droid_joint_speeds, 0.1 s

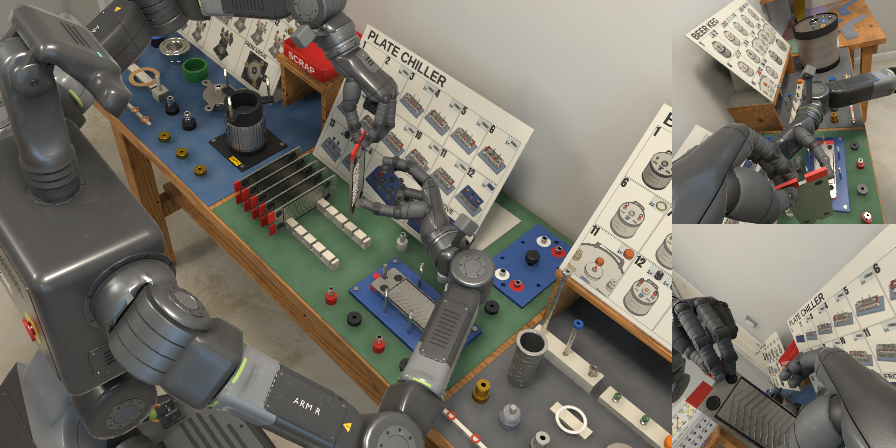R joints 45 43 -39 87 144 -55 3, 485 -103 227, -47 88 2, 88 47 10, 76, tips 15 1 124, 23 92 125, 7 92 125, -10 40 66, -22 39 60. L joints 108 21 -84 83 114 -63 10, 477 -66 309, -26 -16 -95, -52 86 0, 0, tips 15 -39 124, 23 -54 125, 7 -54 125, -10 -43 56, -22 -41 51. Torso joints 252. Base. Camera -105 -747 1103, 41 53 -75, 79 -61 0

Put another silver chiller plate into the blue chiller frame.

[-0.07, -0.05, 0.10, 0.06, -0.13, 0.01, 0.09, 0.20, 0.000, 0.000, 0.000, 0.000, 0.000, 0.000, 0.000, 0.000, 0.000, 0.000, 0.000, 0.000, 0.000, 0.000, 0.000, 0.01, -0.01, 0.00, -0.01, 0.00, -0.01, 0.01, 1.00, 0.000, 0.000, 0.000, 0.000, 0.000, 0.000, 0.000, 0.000, 0.000, 0.000, 0.000, 0.000, 0.000, 0.000, 0.000, -0.002, 0.000, 0.000, 0.00]
